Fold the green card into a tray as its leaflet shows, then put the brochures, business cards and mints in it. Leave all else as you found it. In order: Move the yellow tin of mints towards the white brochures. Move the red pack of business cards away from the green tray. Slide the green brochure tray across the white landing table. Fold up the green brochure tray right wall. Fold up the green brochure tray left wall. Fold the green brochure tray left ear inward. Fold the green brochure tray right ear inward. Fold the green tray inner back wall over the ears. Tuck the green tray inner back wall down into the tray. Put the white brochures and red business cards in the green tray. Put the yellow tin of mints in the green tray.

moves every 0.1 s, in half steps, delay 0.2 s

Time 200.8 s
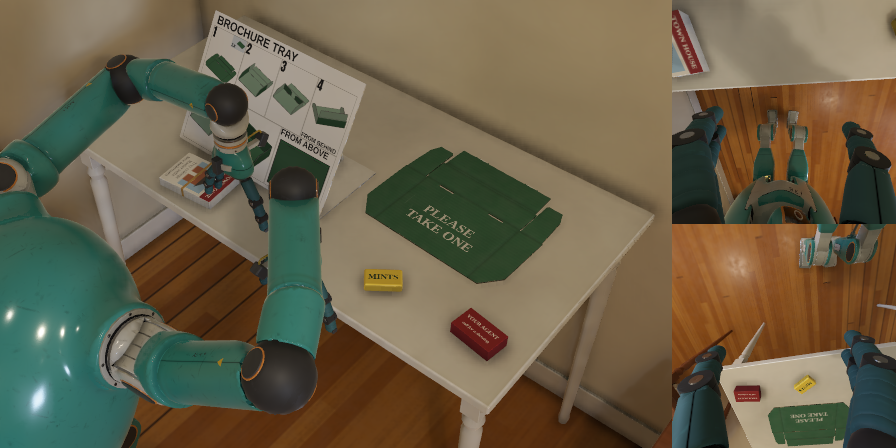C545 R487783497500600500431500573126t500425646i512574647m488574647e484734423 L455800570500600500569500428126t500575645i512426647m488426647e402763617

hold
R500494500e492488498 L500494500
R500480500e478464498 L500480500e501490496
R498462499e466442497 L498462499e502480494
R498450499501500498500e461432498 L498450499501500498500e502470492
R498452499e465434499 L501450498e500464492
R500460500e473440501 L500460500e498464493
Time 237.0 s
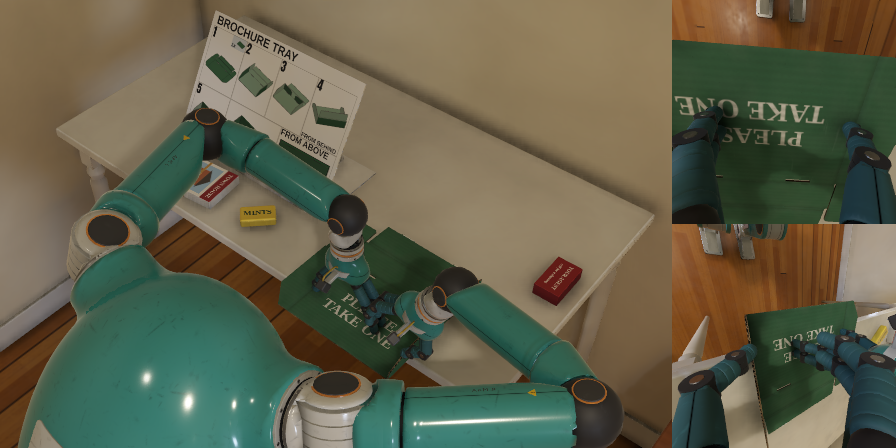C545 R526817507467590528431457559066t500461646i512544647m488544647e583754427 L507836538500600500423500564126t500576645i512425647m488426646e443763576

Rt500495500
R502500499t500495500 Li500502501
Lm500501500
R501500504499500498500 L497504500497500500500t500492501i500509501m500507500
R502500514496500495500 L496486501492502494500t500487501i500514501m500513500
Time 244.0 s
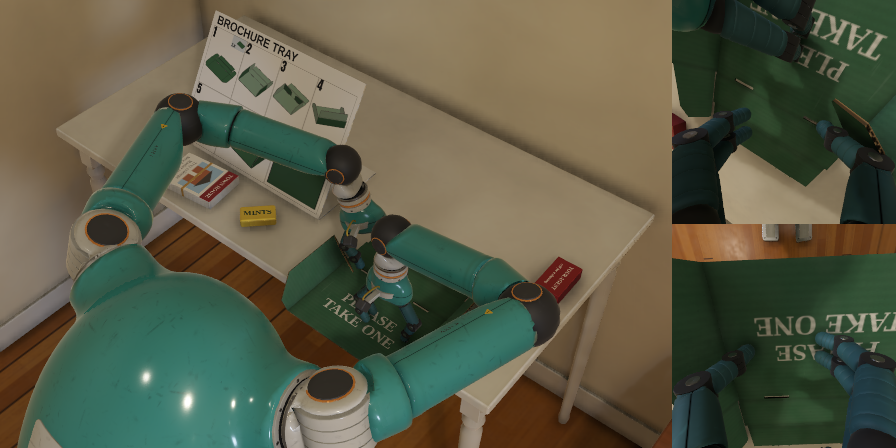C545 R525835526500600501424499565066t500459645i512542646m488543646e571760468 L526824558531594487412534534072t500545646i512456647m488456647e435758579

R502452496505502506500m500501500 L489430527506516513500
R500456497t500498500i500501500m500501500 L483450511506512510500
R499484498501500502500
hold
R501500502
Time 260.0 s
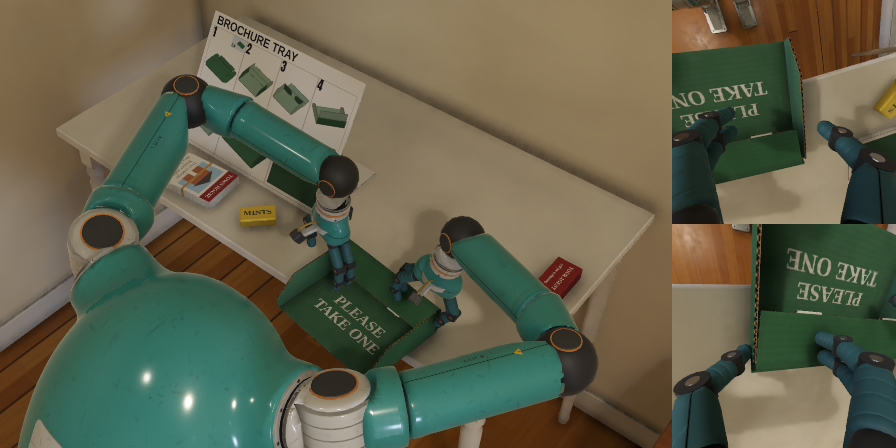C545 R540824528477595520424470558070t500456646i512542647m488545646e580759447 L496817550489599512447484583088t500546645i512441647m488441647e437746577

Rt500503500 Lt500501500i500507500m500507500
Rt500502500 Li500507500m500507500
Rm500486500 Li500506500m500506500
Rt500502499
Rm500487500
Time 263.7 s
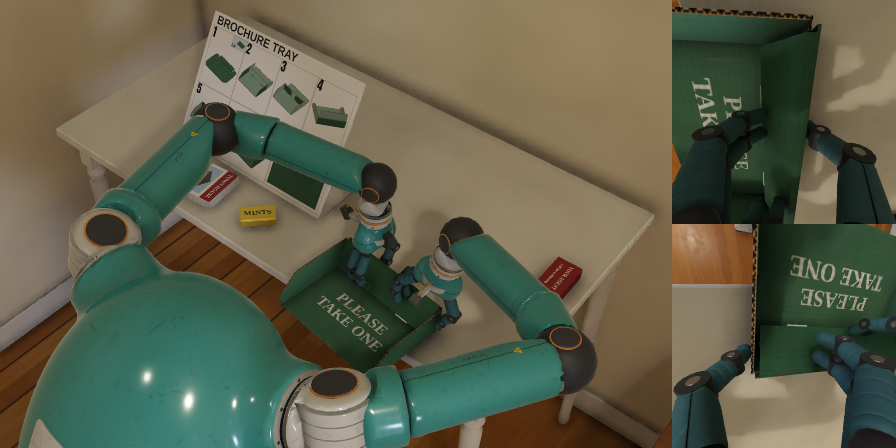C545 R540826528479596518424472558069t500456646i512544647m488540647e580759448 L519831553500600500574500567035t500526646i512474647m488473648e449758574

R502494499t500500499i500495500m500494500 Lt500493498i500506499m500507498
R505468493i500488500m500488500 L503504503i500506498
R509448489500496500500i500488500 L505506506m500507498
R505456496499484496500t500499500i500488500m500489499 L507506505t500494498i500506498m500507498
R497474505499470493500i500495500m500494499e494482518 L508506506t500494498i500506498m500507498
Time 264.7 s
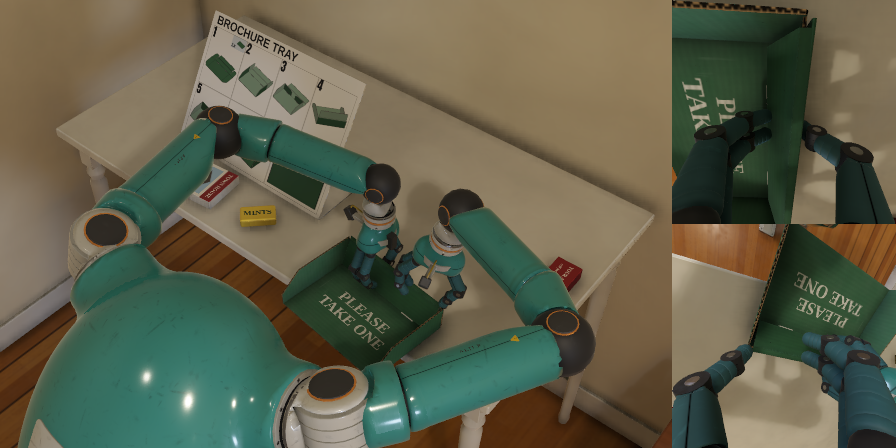C545 R540814528481598511406478528048t500461645i512526646m488525646e578754453 L521833555500600500574500567021t500519644i512480645m488480645e450760573

R497500515500442487500t500508499i500496500m500497500 L500504500t500492497i500507498m500508498
R497500515501442486500t500518495i500487496m500487496e484492534 Lt500491497i500508498m500509498
R497502515501440486500t500501500i500501500m500501500 Lt500490497
R497502515498440486500t500498501i500506501m500506501 Lt500489496i500509498m500510497
R497502515498442486500t500494503
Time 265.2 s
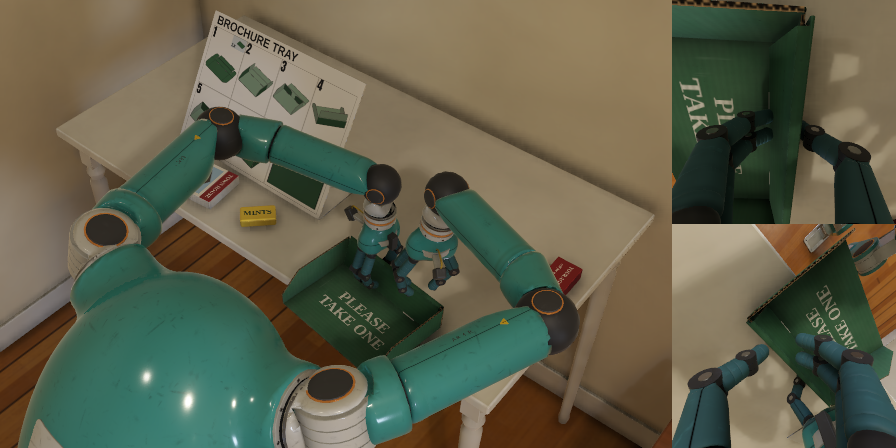C545 R539814532490599503404491474022t500478643i512518644m488517644e574753462 L521833555500600500574500567019t500518644i512481645m488481646e450760573

R497500515501442486500 Lt500488495i500510498m500511497
R496510511501448489500
R495548507499468493500e493516514 Lt500486495i500511497m500512497
R497582503e498534507 L501506502t500485494i500512496m500512496
R500590500e500544503
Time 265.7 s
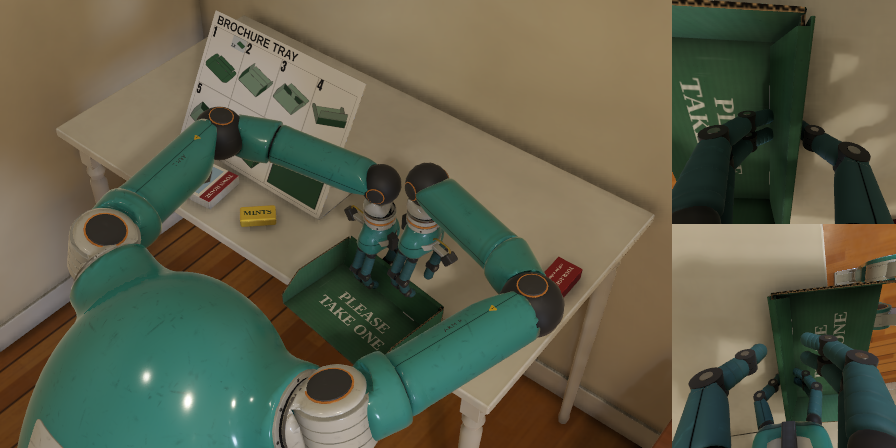C545 R538819535500600500426500433037t500472646i512526646m488526646e571755469 L521833555500600500574500567019t500518644i512482645m488482646e450760573

R502578499e498540501 Lt500484493i500513496m500514496
R502544499
R500514500 Lt500482492i500514495m500515495
hold
Lt500481491i500515495m500516494
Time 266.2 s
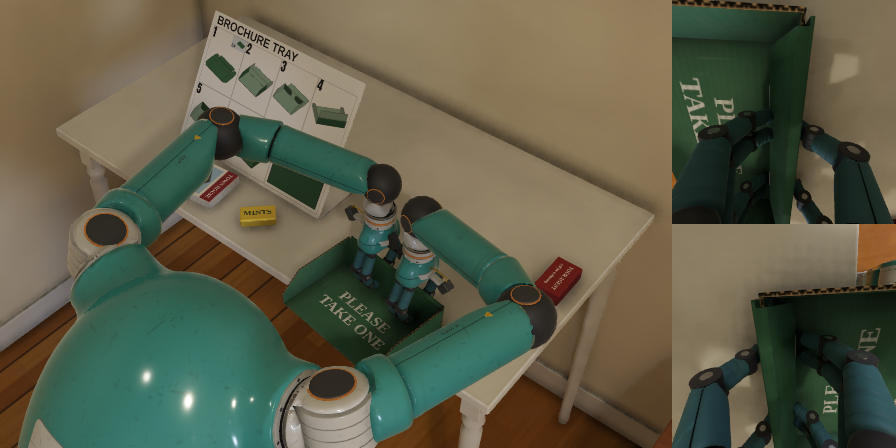C545 R538834535500600500426500433037t500472646i512526646m488526646e570762469 L521833555500600500574500567018t500517644i512482645m488482646e450760573

Rt500505500i500496501m500496501 Lt500480490
R501500502 Lt500479490i500516494m500517494
R503500503t500505500i500495500m500496500
Rt500505500i500494500m500494500 Lt500478489i500517493m500518493
Rt500505500i500494500m500494500
Rt500501500i500494500m500495500
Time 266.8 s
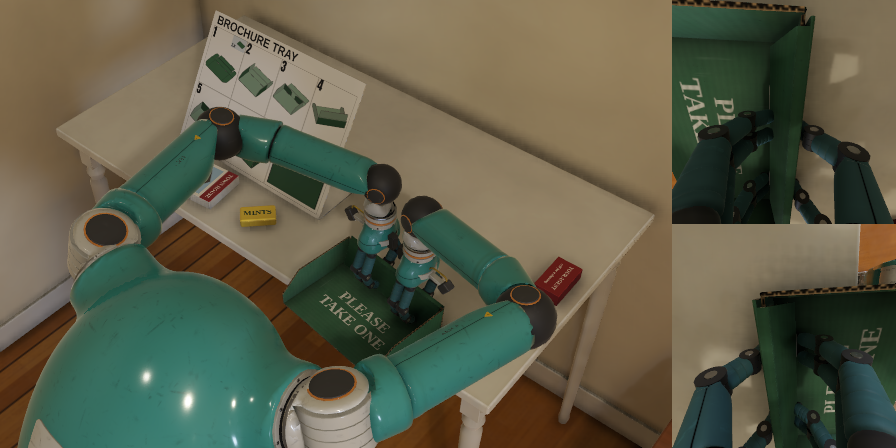C545 R538834536500600500426500433026t500478646i512521647m488521647e570762470 L521833555500600500574500567018t500517644i512482645m488482646e450760573

Rt500501500i500499500m500499500
Rt500513495i500491496m500491496
Rt500524489i500484493m500484493
Rt500530485i500478491m500478491
Rt500528486m500480492
Ri500480492m500481492 Lt500478489i500516495m500517494
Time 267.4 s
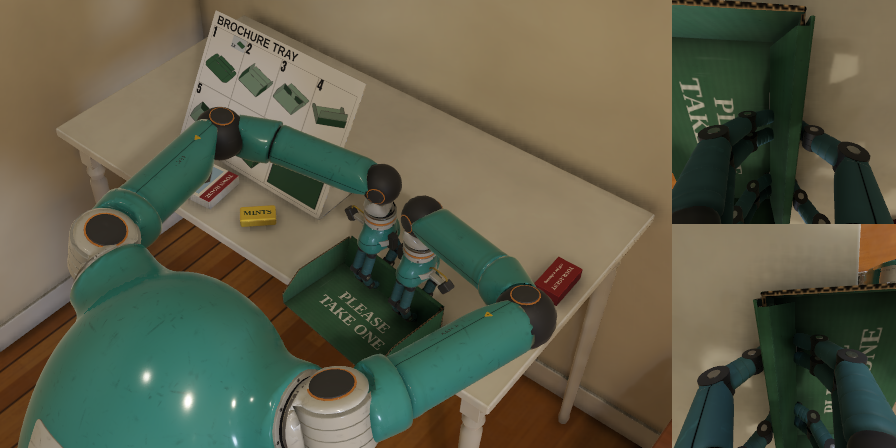C545 R539834536500600500426500433018t500482645i512517646m488517646e570762470 L522833555500600500574500567016t500516643i512483644m488483645e450760573

R500498503t500519491i500483493m500484494
Lt500484492i500513496m500514495
R503498503m500484493
Rt500520490i500482492m500483492
Lt500482492i500514495m500515495
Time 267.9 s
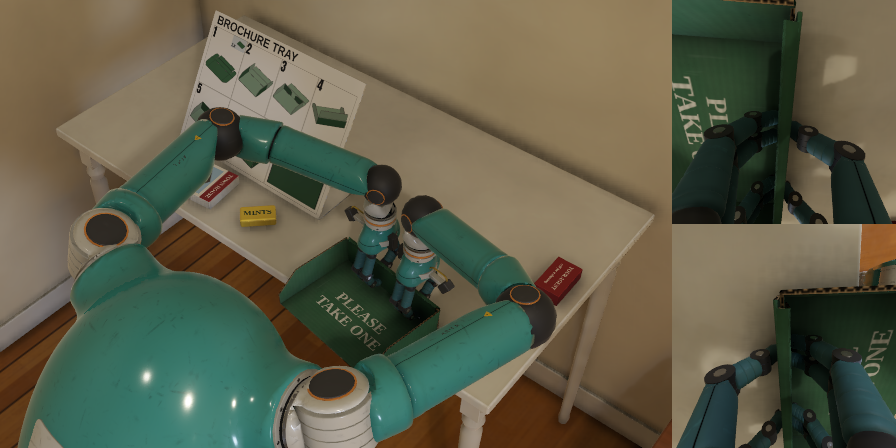C545 R539834536500600499426500433003t500490643i512511645m488510645e570762470 L521834555500600500574500567004t500510641i512489643m488489644e450760573

hold
hold
Lt500480490i500516494m500516493
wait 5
R500496500
Rt500520489i500481491m500482492
hold
hold
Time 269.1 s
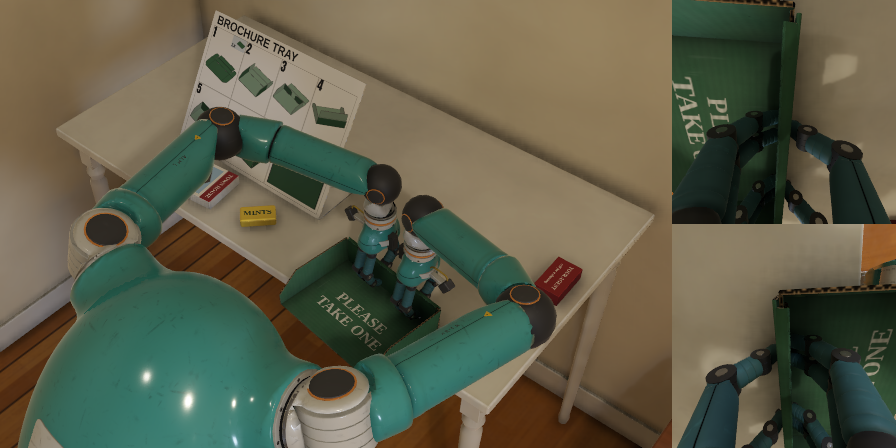C545 R539834536500600500426500433003t500490643i512511645m488510645e570762470 L522833555500600500574500567003t500510643i512489645m488489645e450760573

R501496502t500515493i500486494m500487494 Lt500482491i500515494m500515494
R503490500t500504498i500496498m500496498 Lt500485493i500512495m500513495
R502468499t500499500i500501500m500501500 Lt500488494i500510496m500511496
R502444499500502500500t500498500i500502500m500502500 Lt500489495i500509496m500509497
R500420500501508502500t500497500i500503500m500503500 Lt500490496i500508497m500508497
R499412498501520504500t500496500i500504500m500504500 Lt500491496i500507497m500508497
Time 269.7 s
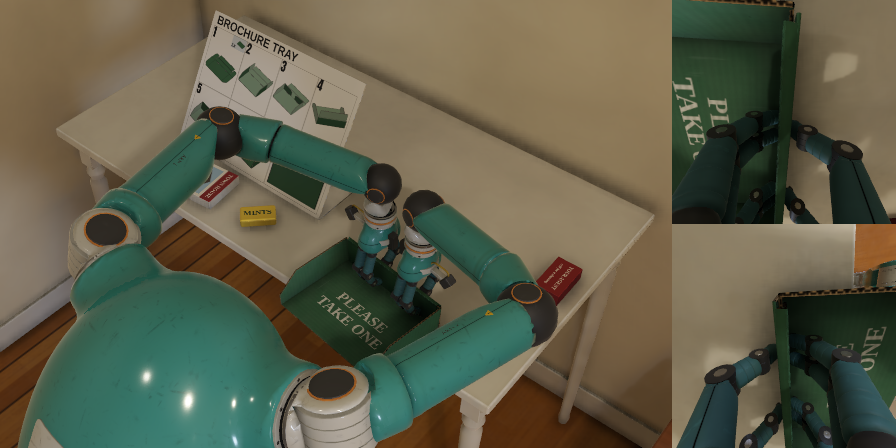C545 R539825536500600500425500434008t500487644i512513646m488513646e571759469 L522834555500600500574500567004t500510643i512489645m488489645e450760573

R504438492501546510500t500485501i500514501m500514501e509466482 Lt500492497m500507498
R508474485499570514500t500478501i500522501m500522501 Li500507498
R509492482499582517500t500473501i500526500m500526500 Lt500492497i500506498
R509496482501582517500i500519500m500519500 Lm500506498
R510494484501582517500e521496454 Li500507498m500508498
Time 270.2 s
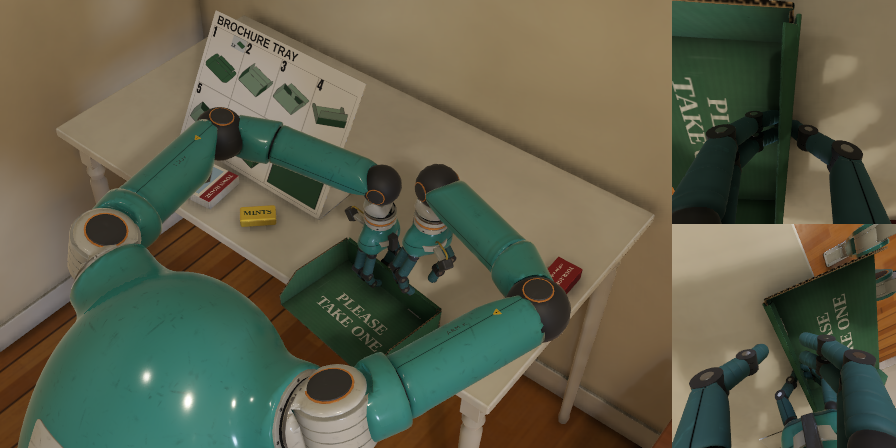C545 R540814533491600503403492475050t500466645i512533647m488533647e574753463 L522833555500600500574500567005t500511643i512489645m488489646e450760573

R509496482501582517500i500505500m500505500
R504510486500580516500t500498500
R500528487500576516500 Lm500507497
R500536487500572516500
R501534489502566514500e510510468
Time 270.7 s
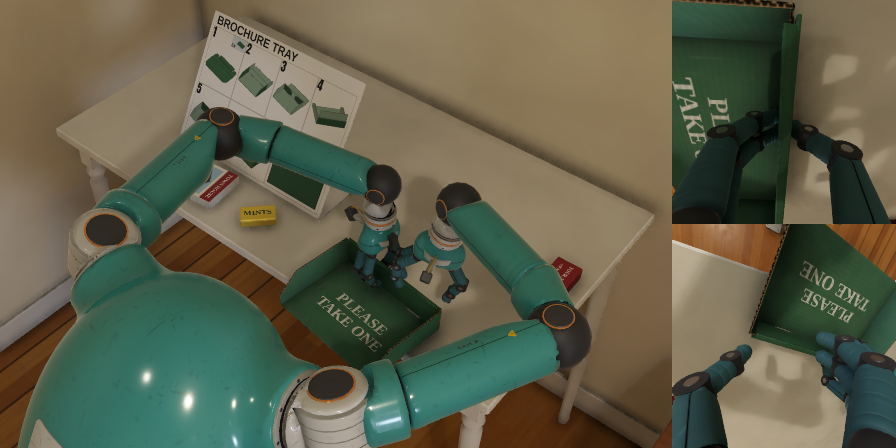C545 R541816529482597514415478547072t500455645i512544646m488544646e579754452 L522833555500600500574500567005t500511644i512489645m488489646e450760573

R502520493499542508500
R500506497500516503500
hold
hold
R502510499 L497504500t500493498i500506498m500506498
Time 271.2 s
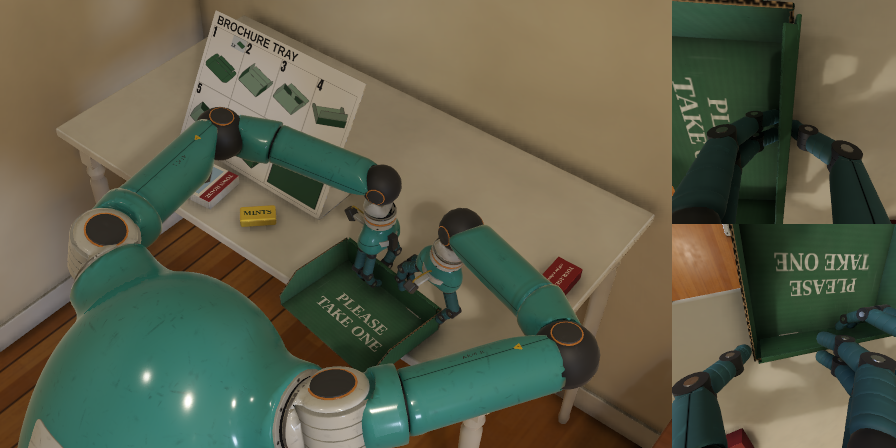C545 R541820528482596521436472571072t500455645i512544646m488544646e580756447 L522833555500600500574500567005t500511644i512489645m488489646e450760573

R500518497 L497506500t500495498i500505498m500505498
R500520497 Lt500496499i500503499m500504499
R500516500 L498508501m500503499
R500516500 Lt500497499i500502499m500502499
R500518500 Li500502500
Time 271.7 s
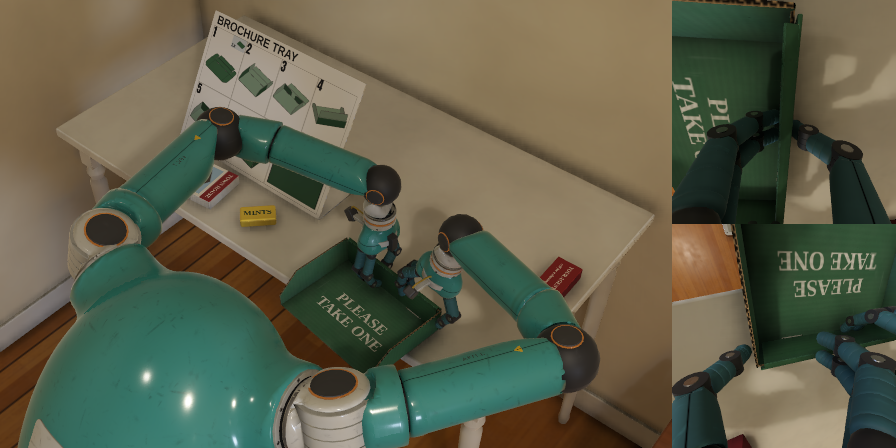C545 R541823527482596521436472571072t500455645i512544646m488544646e580757447 L521834555500600500574499567005t500512644i512489645m488489646e450760573

R500522497 Lt500497499i500501500
R499524498 Lm500501500
R499524498m500500502
Rm500499503 Lt500497499
hold
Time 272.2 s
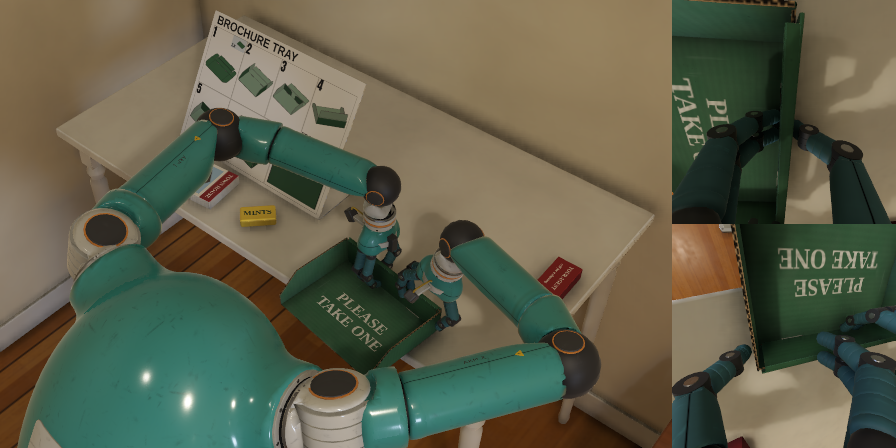C545 R541825527481595524436470570073t500455645i512544646m488545645e581758445 L521834555500600501574499567006t500512644i512488646m488488646e450761573

Lt500498499
Rm500499503
Rm500498503 Lt500497499
R497516500 Lt500495499i500503499m500503499
R499494498m500498503 Lt500492497i500505498m500505498
R504470499489498496500 L500502503m500506498
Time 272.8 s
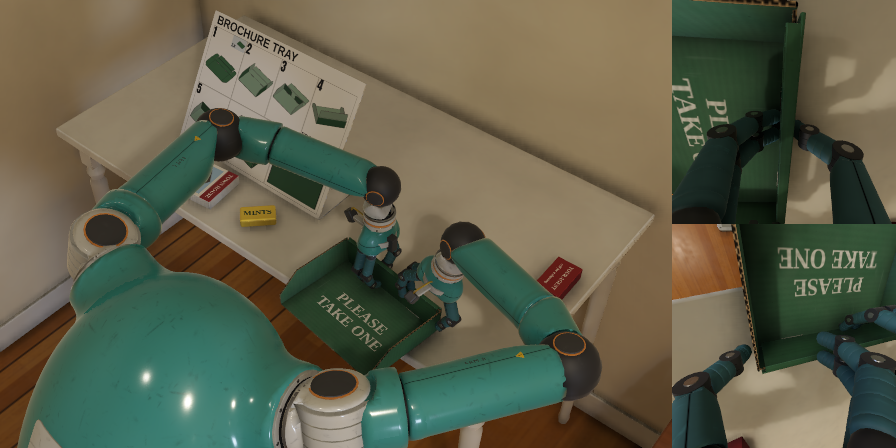C545 R541824527481595524436469570072t500455645i512544646m488545646e581758445 L521834555500600501574499567006t500512644i512489646m488489646e450761573

R538458502487494490500 L508498512500498500500t500492497i500506498
R578462502484490484500m500500499 L519496529500494500500
R597470500482490481500m500501498 L537496547500490500500
R599474500482488481500e493474519 L550498565500488500500m500507498
R599476500482488481500e491476523 L555502569500488500500
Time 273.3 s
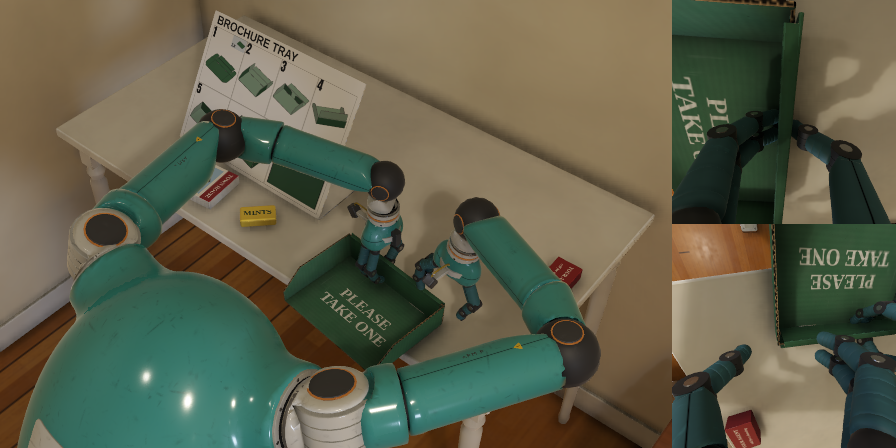C545 R555816527489599512430484569072t500455645i512544646m488543648e580753448 L525834561500600500571500570005t500511644i512489646m488488646e453761571

R591478499483490483500e491484523 L553504563502488499500
R556486498490494488500e494492515 L540502547502492499500
R519496497496498495500e498498504 L525502529502494499500
Re500500500 L512502514
hold
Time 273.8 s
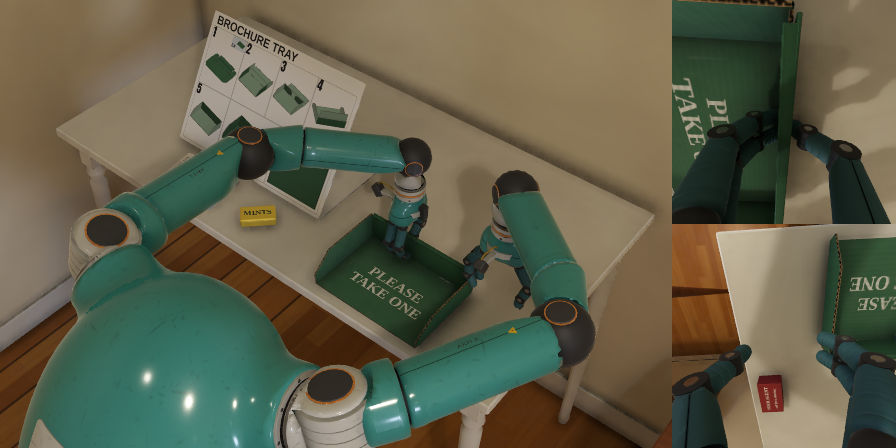C545 R574811526500600500424500565072t500455645i512544646m488544647e578750452 L537834575500600500565500576005t500511644i512489646m488489646e464765563

hold
hold
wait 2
R501502502
R501504502
hold
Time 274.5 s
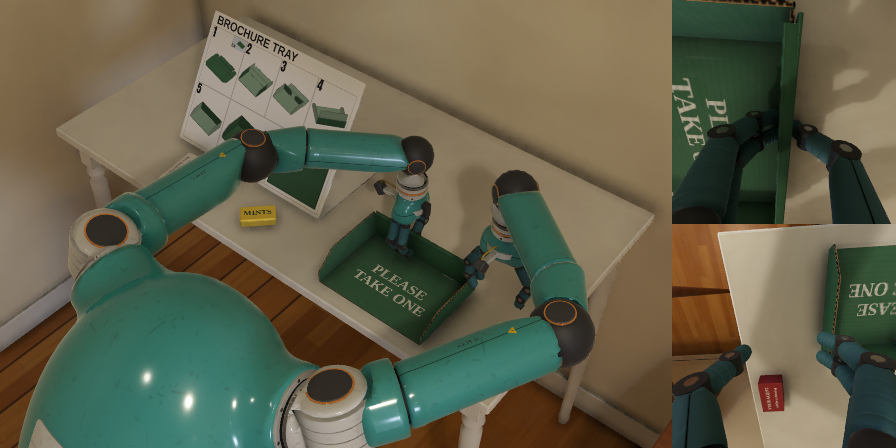C545 R574811526500600500424500565072t500455645i512544646m488544647e578749452 L537834576500600500564500577005t500511644i512489646m488489646e464765563

hold
hold
R542504491500506500500t500503500i500498500m500498500 Lt500496499i500503499m500504499
R584506482500512500500t500507500i500495500m500495500 Lt500499500i500501500m500501500
R601508477500514500500t500503500i500497500m500498500 L500498500t500501500i500498500m500498500
R600508479500514500500t500499500i500501500e502502490 L500490500t500503500i500497500m500497500
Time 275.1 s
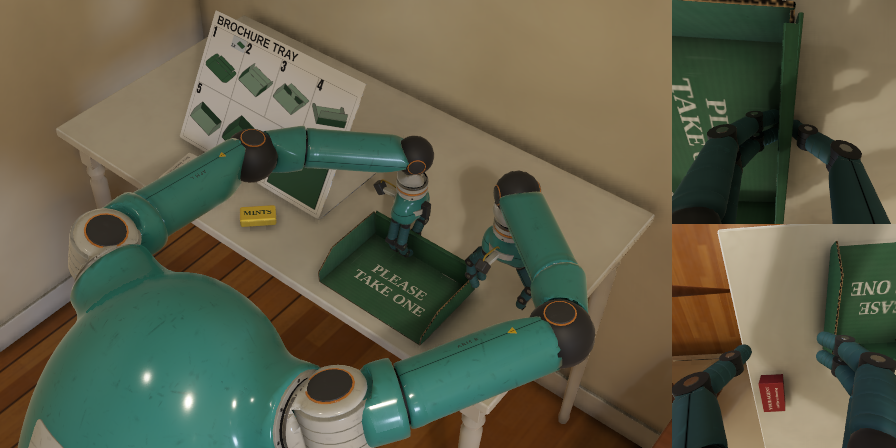C545 R580812525500600500426500567070t500456645i512543646m488544647e579751450 L537834576500600500564500577006t500511645i512489646m488489647e464765563

R601508477500514500500i500502500m500501500 L500470500t500504500i500496500m500496500
R594506475502512499500 L501446502t500508500i500492500m500492500
R558506482500508497500 L501426502t500516501i500484501m500484500
R520502493 L496414501t500523501i500477501m500478500
L459440498t500527500i500473500m500474500e457458533
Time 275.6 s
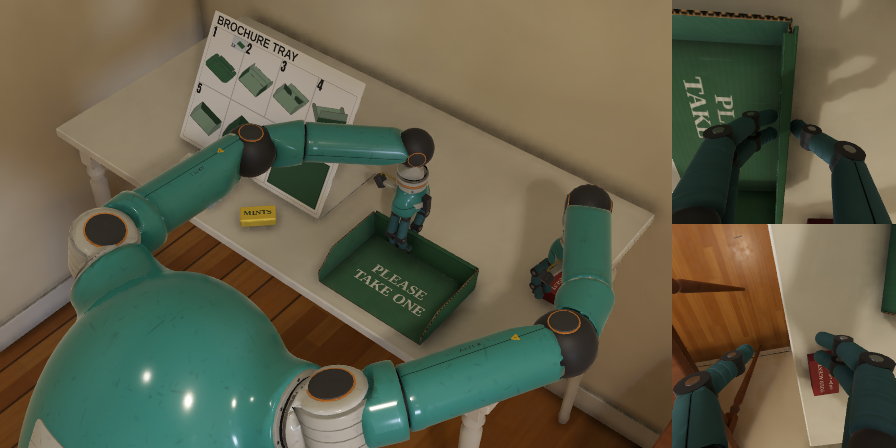C545 R606814519499600500435499576068t500457645i512542646m488542647e579753449 L537826576500600500564499577019t500518645i512482646m488482647e464759564

R498500501500500500500 L423478492498502501500t500528500i500472500m500472500e417468554
L398496494498502501500t500527499i500472499m500472499e398482560
L388496498t500520499i500479499m500478499e390486553
L381496501498502501500t500512499
L378496504t500506500i500495500
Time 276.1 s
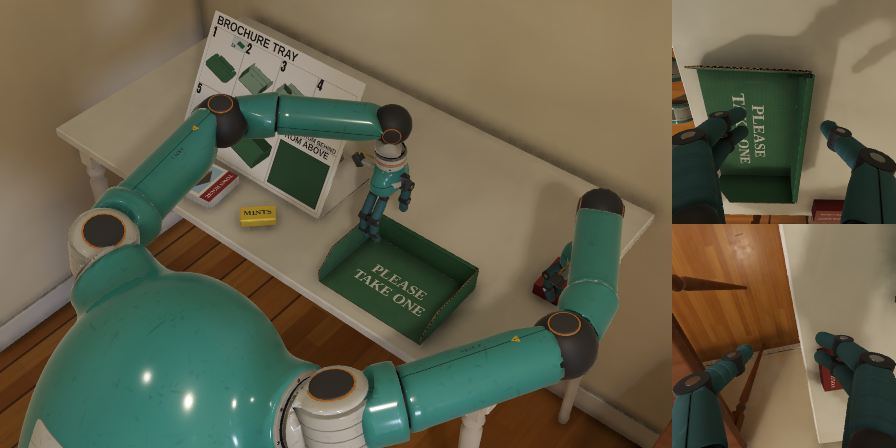C545 R606814519500600500435500576068t500457645i512542646m488542647e579753449 L520815575500600501565499576098t500558646i512442647m488443647e443751576

L377500509498502501500
L378500517
L381500527498502501500e383486504
L385500537498504501500e388482495
L391500550e397486487
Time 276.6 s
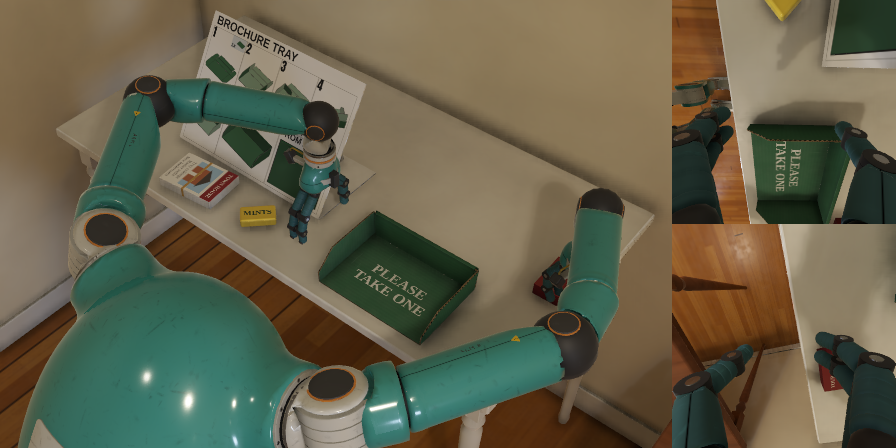C545 R606814519500600500435500576068t500457645i512542646m488542647e579753449 L488814578501600501566499575116t500567646i512434647m488434647e410748581

L400500564e409488482
L407500576498502501500
L418498585
L430498593501502502500
L443500603501502502500
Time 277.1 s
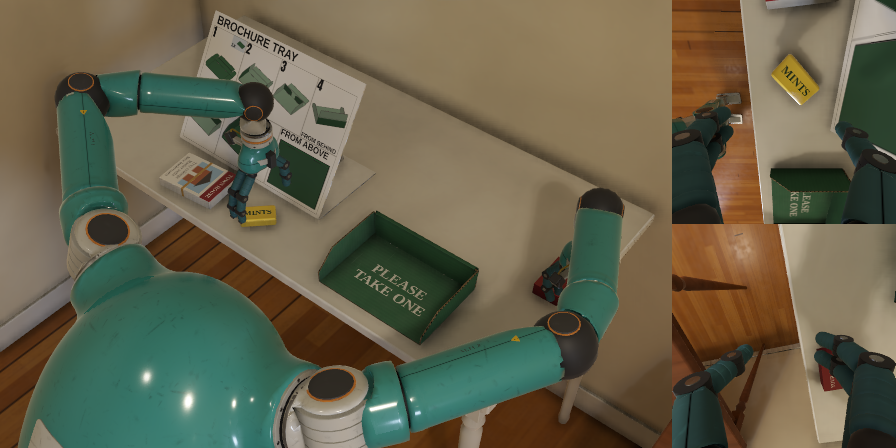C545 R606814519500600500435500576068t500457645i512542646m488542647e579753449 L460814594500600500568500573116t500567646i512434647m488434647e387745577

L462502582
L484502540
hold
hold
hold
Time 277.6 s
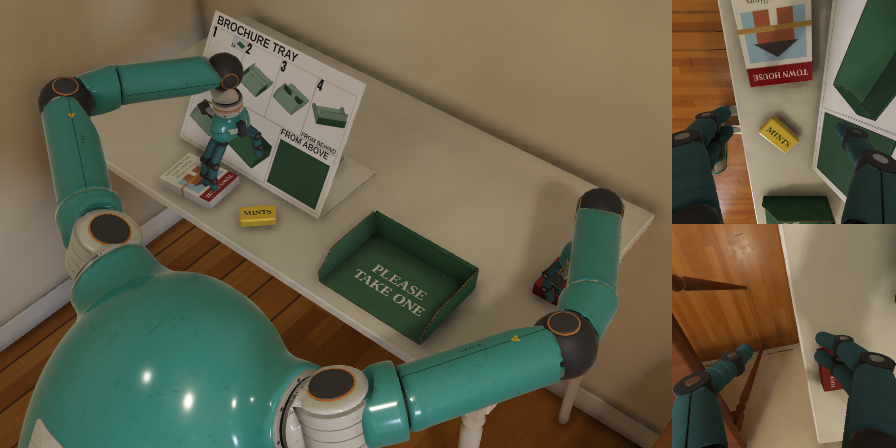C545 R606814519500600500435500576068t500457645i512542646m488542647e579753449 L449814613500600500569500573116t500567646i512434647m488434647e385746576

hold
B501500501
L500500500 B507496511
B518489528
B529484544
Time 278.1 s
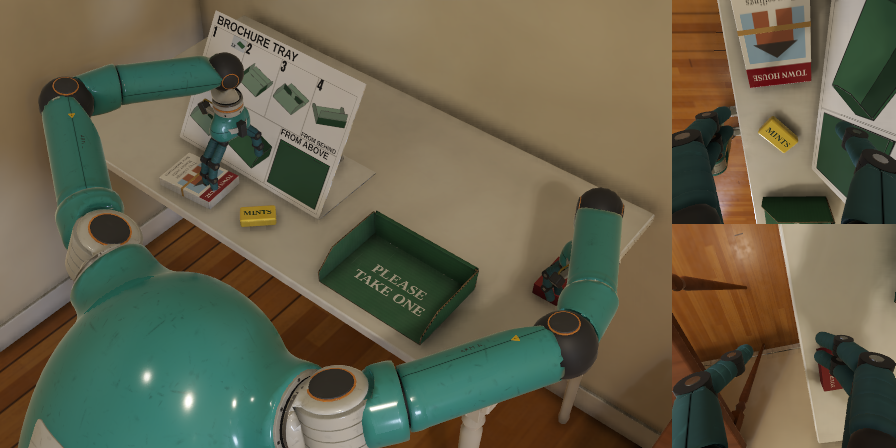C545 R606814521500600500434500575068t500457645i512542646m488542647e580753451 L448814613500600500568500573116t500567646i512434647m488434647e384746576

B534482551
B530484546
B520489531
hold
hold
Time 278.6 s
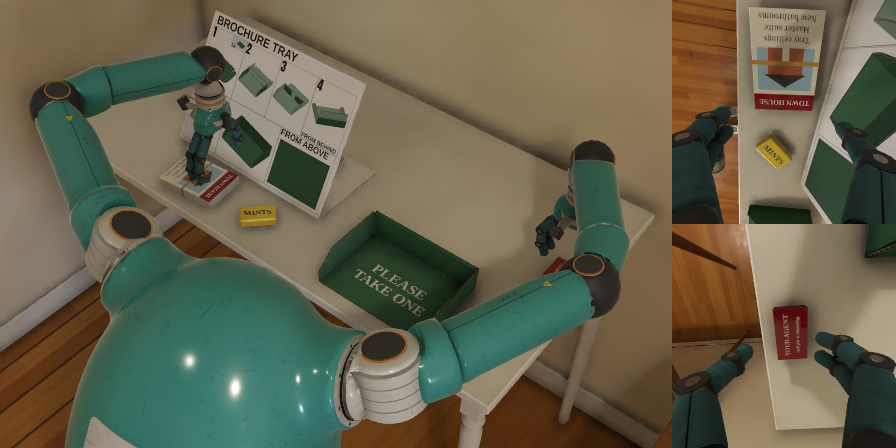C545 R609815553500600500423500564068t500457645i512542646m488542647e593753480 L439814619500600500556500583116t500567646i512434647m488434647e380746572

hold
hold
hold
hold
hold
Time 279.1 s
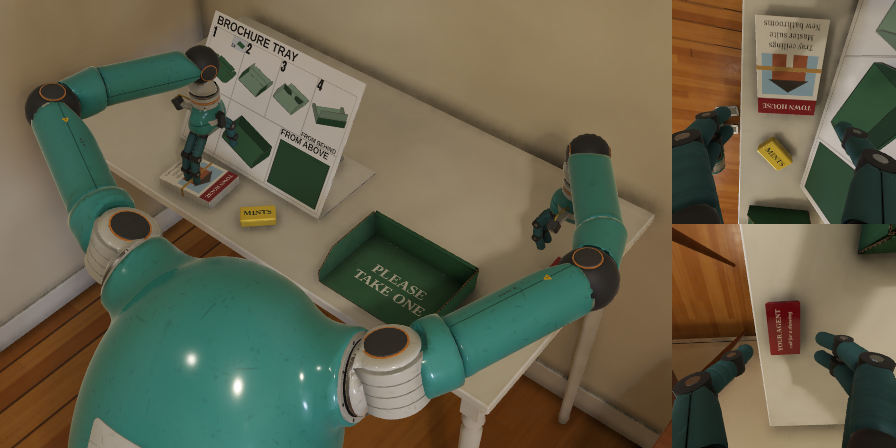C545 R608814553500600500423500564068t500457645i512542646m488542647e593753479 L438814619500600500556500583116t500567646i512434647m488434647e380746572

L465500532
L439500562
L451500547
hold
hold
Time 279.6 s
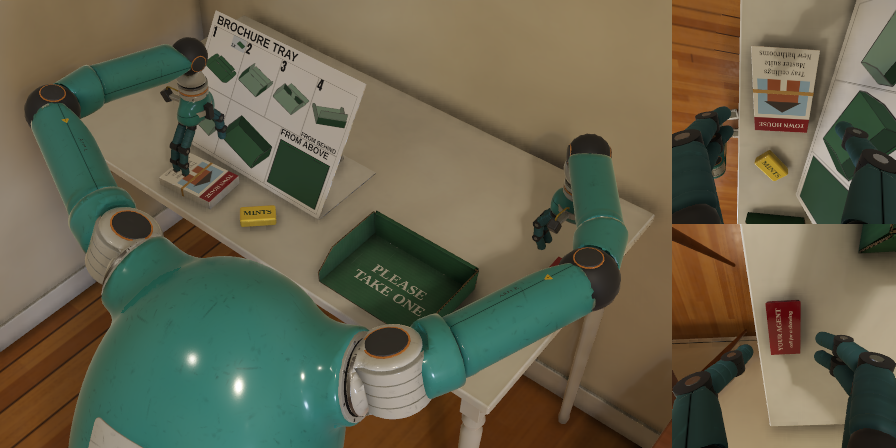C545 R608814553500600500423500564068t500457645i512542646m488542647e593753479 L429814627500600500555500583116t500567646i512434647m488434647e379747572

hold
R500528500 L493532500
R499556503 L486564499
R499580503 L488586500
R499584505 L497588502
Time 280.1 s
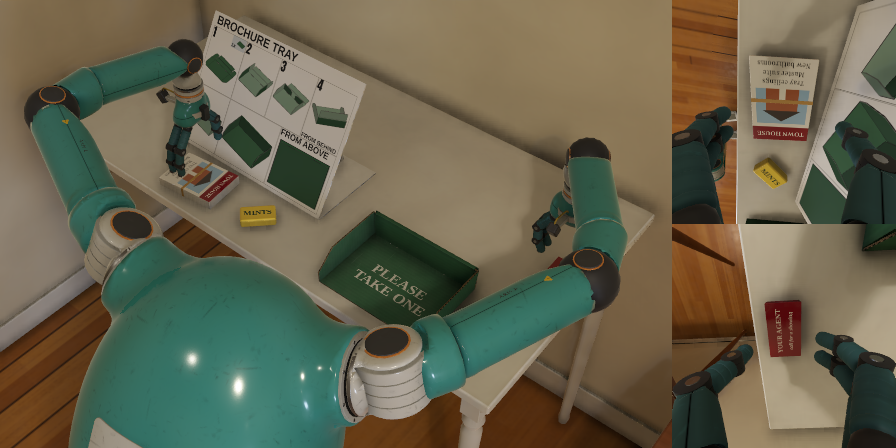C545 R608820553500600500423500564068t500457645i512542646m488542647e593756480 L428821627500600500555500583116t500567646i512434647m488434647e379749572

R499566503 L500568500e509516507
R500538500 L500536500e508506505
L500512500
R500504500
hold
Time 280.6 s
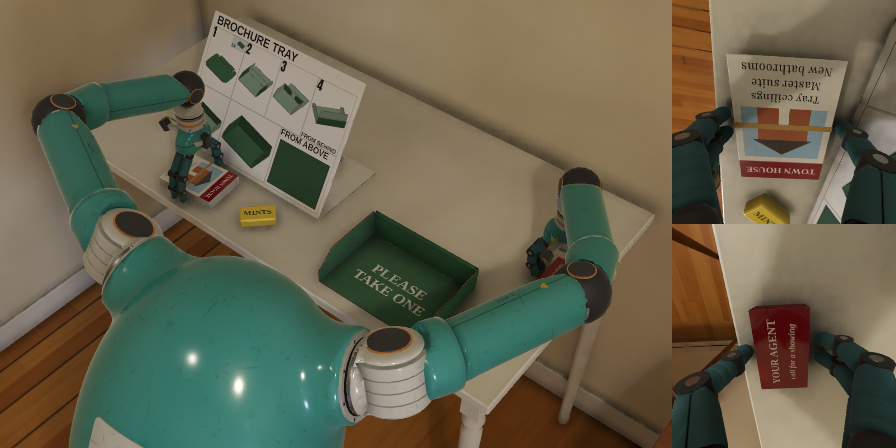C545 R608835553500600500423500564068t500457645i512542646m488542647e593763481 L427835627500600500556500583116t500567646i512434647m488434647e381754574

R500500500
Rt500504500i500496500m500496500 Lt500494500i500504500m500504500
Rt500512500i500488500m500488500 Lt500487500i500512500m500512500
Rt500512500i500488500m500488500 Lm500512500
Rt500512500i500488500m500488500 Lt500492500i500511500m500512500
Rt500501500i500499500m500499500 Lt500503500i500499500m500501500
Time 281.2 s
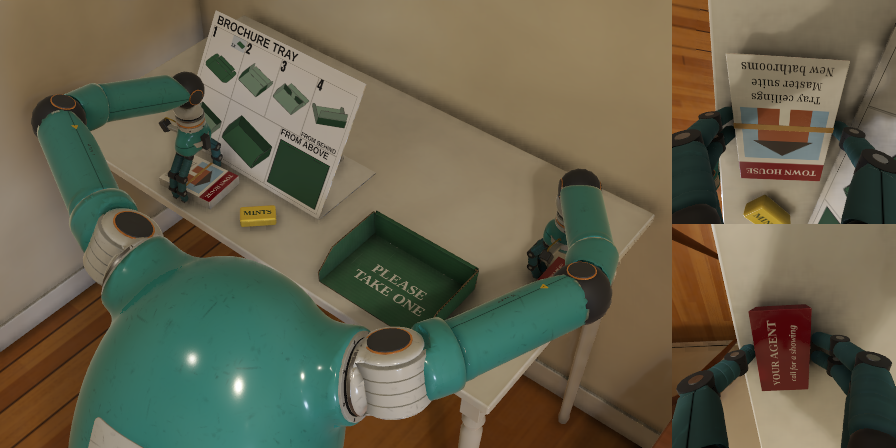C545 R608835553500600500423500564052t500465646i512534647m488534647e593763481 L427835627500600500556500583097t500557646i512443647m488443646e380754573

Rt500511497i500493498m500492498 L500500500t500494502i500507501m500508501
Rt500522493i500484496m500484496 Lt500479502i500516501m500517501
Rt500530490i500477494m500477494 Lt500469500i500524500m500524500
hold
Rt500529490i500476494m500475493 Lt500468497i500527498m500527498
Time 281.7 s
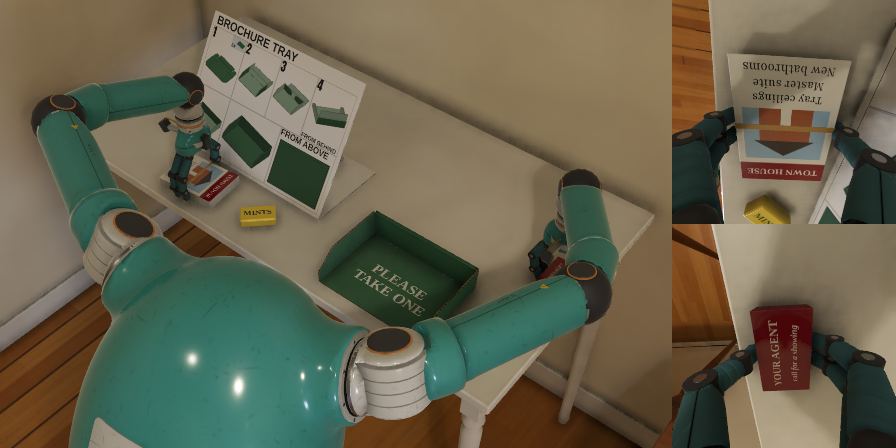C545 R608835553500600500423500564048t500468645i512532646m488532647e593763481 L427835627500600501556500583094t500557647i512446647m488446647e380754573

hold
Rm500476493
Lm500526499
hold
hold
hold
R500498500
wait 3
R500478500 L500478500
R500456500 L502454499
R502432499 L502430499
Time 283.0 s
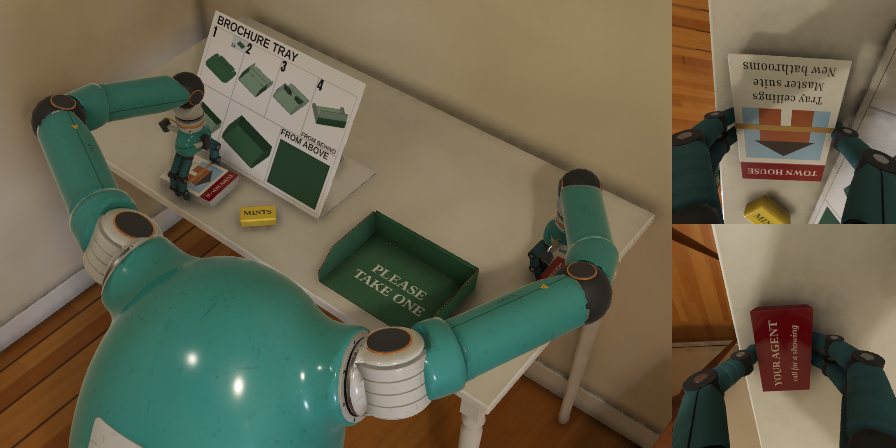C545 R608833553500600500423500564048t500467645i512532646m488532647e593762481 L427834627500600500556500583094t500557646i512446647m488446646e380753573

R500424496500496500500e503458494 L509420492499498498500
R491442480500472500500 L543432467499484498500
R479472461500444500500 L580454439500468500500
R477488453498432501500 L601468427501462502500e528484512
R476488451498432501500 L602474426500462500500
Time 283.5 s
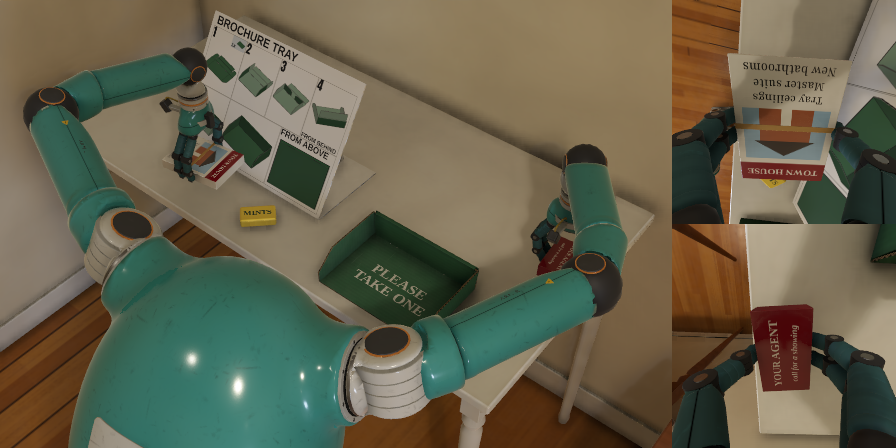C545 R606818549500600501411500546048t500467645i512532646m488532647e596754475 L436817620501600500545499589094t500557646i512446647m488446646e380748572

R477486453500432500500 L600486425497462499500
R477486453500430500500 L599498423497460499500
R477488453498430501500e510484457 L602498421500460500500
R477488453498432501500 L604496420500460500500e575498525
R476492451501432502500 L605496422499462498500
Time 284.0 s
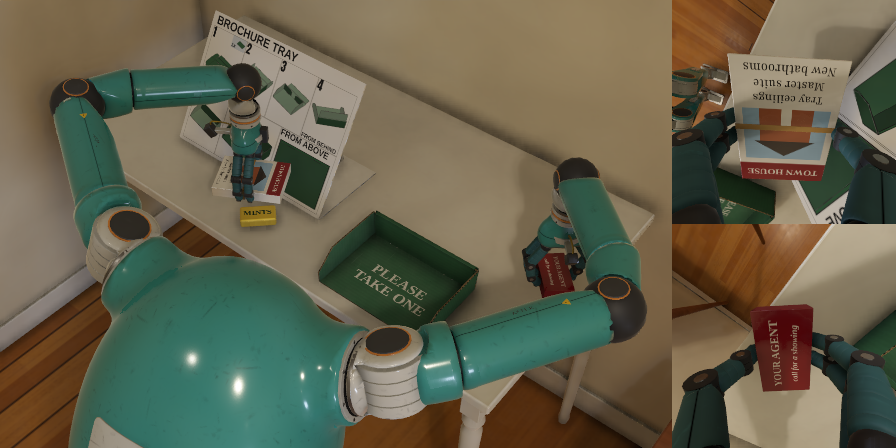C545 R600815536500600500401500483048t500467645i512532646m488532647e599750462 L464814600500600501511499599094t500557646i512446647m488446646e393748578

R476498451500430500500 L605498426499462498500
R476502451498430501500 L605500426500460500500
R478498455498436501500 L605498426500460500500e605502508
R487498470500460500500 L602498426499462498500e607498500
L599496428499462498500e603500493
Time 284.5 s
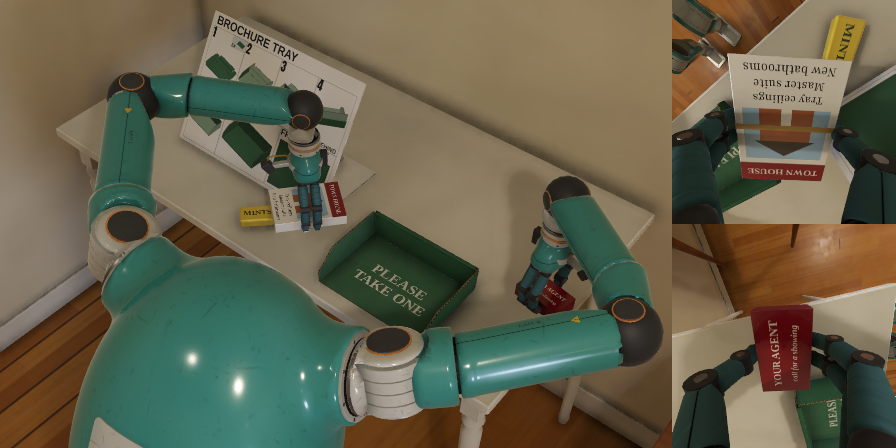C545 R594814523500600500431500428048t500467645i512532646m488532647e601748449 L493814579500600501474499597094t500557646i512446647m488446646e419749583

L599496428500460500500e611500483
L604498427500460500500e610498474
L603500423499462498500e608500467
L600502422499462498500
L599502423500462500500
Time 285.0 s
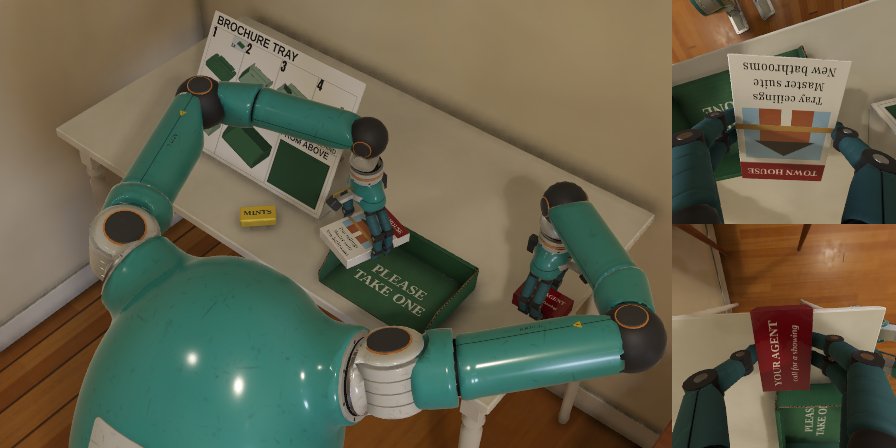C545 R593814522500600500436500423048t500467645i512532646m488532647e601748448 L521814559500600500441500581094t500557646i512446647m488446646e449748578

L593498429502464499500
L557498455501478497500
hold
L499498503
R498500501
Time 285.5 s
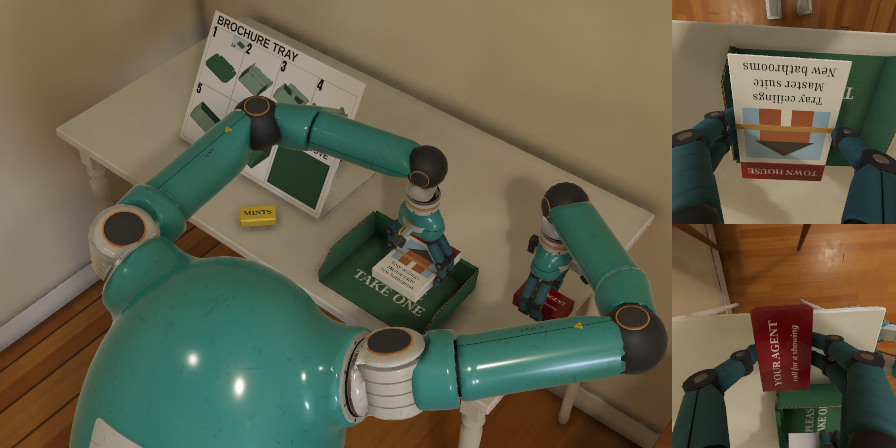C545 R593814522500600500436500424048t500467645i512532646m488532647e601748448 L539814545500600500423500564094t500557646i512446647m488446646e468750567

L500500500500500500500
hold
hold
R499500498 L498498501
hold
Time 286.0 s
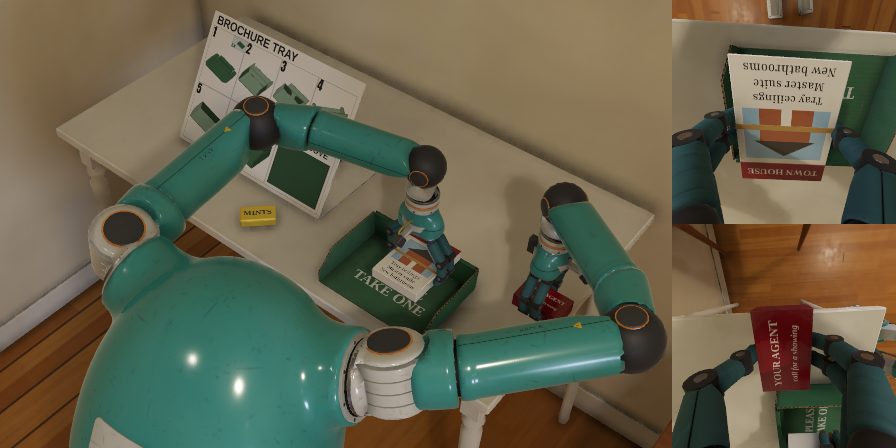C545 R593814522500600500435500424048t500467645i512532646m488532647e601748448 L539814545500600500423500564094t500557646i512446647m488446646e468750567

hold
hold
L502526499
L503556498e510528497
L502580496e510538497
L501582497e505542497
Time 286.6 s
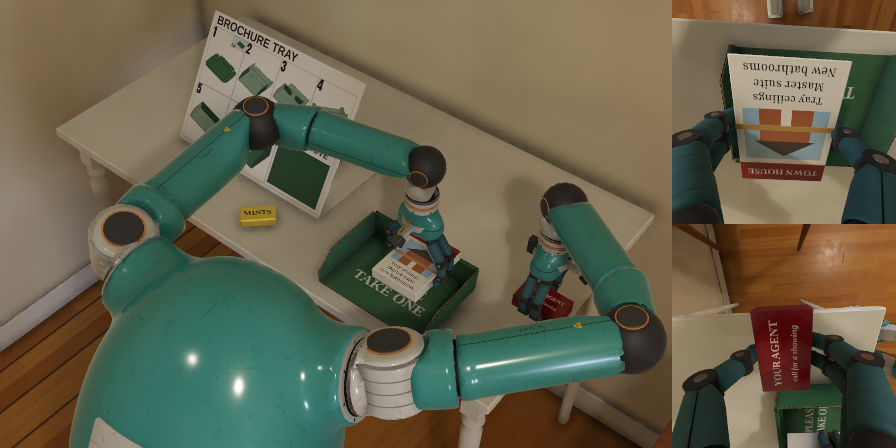C545 R593814522500600500436500424048t500467645i512532646m488532647e601748448 L539818545500600500424500564094t500557646i512446647m488446646e468753567

L499562498e503534498
L499534498e502518499
L500516500
L500502500
hold
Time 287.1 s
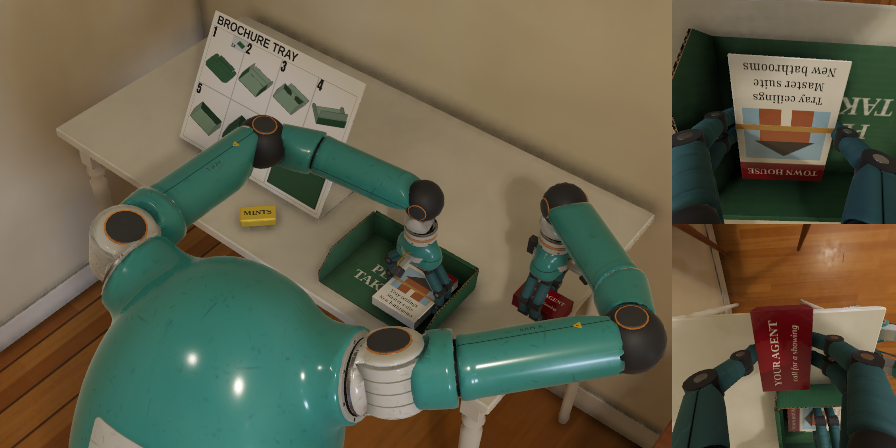C545 R593814522500600500436500424048t500467645i512532646m488532647e601748448 L539834545500600500424500564094t500557646i512446647m488446646e469761567

hold
Lt500476500i500519500m500520500
L500496500t500492501i500507501m500507501
L498478501t500501500i500499500m500499500
L498458501t500502500i500498500m500498500
L498434501t500503500i500497500m500497500
R491500505 L493420504500502500500t500503500i500496500m500496500
